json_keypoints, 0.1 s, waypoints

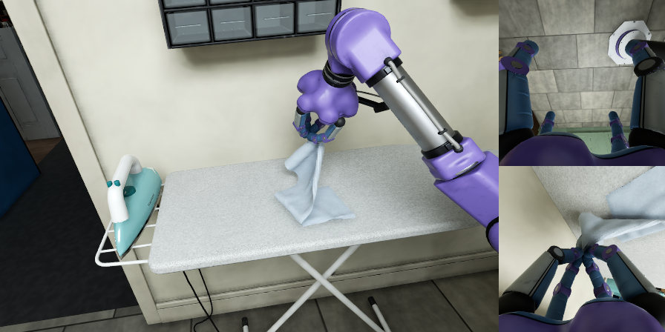R 687 -374 1046, 45 -28 -85, 41 91 -8, 0, tips 0 -10 178, 14 4 178, 1 10 180, -9 1 180. L 444 406 1080, 0 0 -100, 0 -100 0, 195, tips 0 110 179, 110 0 179, 0 -110 179, -110 0 179. Camera 360 209 1357, 58 -63 -52, -76 -65 -7
{"right": {"points": [633.0, -340.4, 1147.6, 683.1, -383.5, 1047.0, 691.3, -365.4, 1045.3], "thumb": [0.0, -9.7, 178.5], "index": [13.6, 3.6, 177.9], "middle": [1.3, 9.7, 180.0], "ring": [-9.1, 0.5, 180.3]}, "left": {"points": [444.0, 405.6, 1200.4, 444.0, 297.9, 1080.4, 444.0, 513.3, 1080.4], "thumb": [0.0, 109.8, 178.8], "index": [109.9, 0.0, 178.8], "middle": [0.0, -109.9, 178.8], "ring": [-109.9, -0.1, 178.8]}}

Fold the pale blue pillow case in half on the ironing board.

{"right": {"points": [629.0, -326.1, 1137.7, 698.2, -355.5, 1043.6, 708.9, -339.4, 1048.6], "thumb": [0.0, 8.8, 167.0], "index": [-11.4, -0.4, 161.9], "middle": [0.3, -19.3, 159.5], "ring": [20.9, -0.5, 159.3]}}
